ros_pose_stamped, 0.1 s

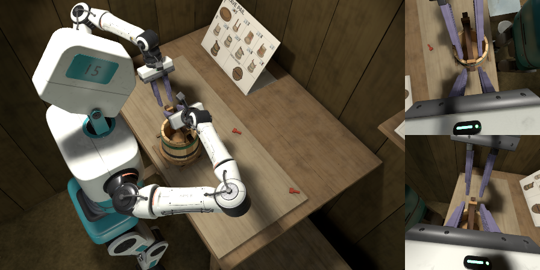R 353 59 221, -1 77 -64, 100 1 0, 46. L 353 119 223, 0 -31 -95, -100 -2 0, 34. Base. Camera 2 -705 1299, 30 47 -83, 84 -54 0
right_pose: {position: {x: 0.3528, y: 0.0589, z: 0.2209}, orientation: {x: -0.638, y: -0.644, z: -0.296, w: 0.301}}
right_gripper: {position: 0.0456}
left_pose: {position: {x: 0.3531, y: 0.1190, z: 0.2229}, orientation: {x: 0.704, y: -0.692, z: 0.112, w: 0.112}}
left_gripper: {position: 0.0339}
base: {forward: 0.0000, left: 0.0000, turn_left: 0.000}

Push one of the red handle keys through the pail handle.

right_pose: {position: {x: 0.3538, y: 0.0459, z: 0.2459}, orientation: {x: -0.637, y: -0.645, z: -0.295, w: 0.301}}
left_pose: {position: {x: 0.3530, y: 0.1328, z: 0.2455}, orientation: {x: 0.704, y: -0.693, z: 0.111, w: 0.112}}
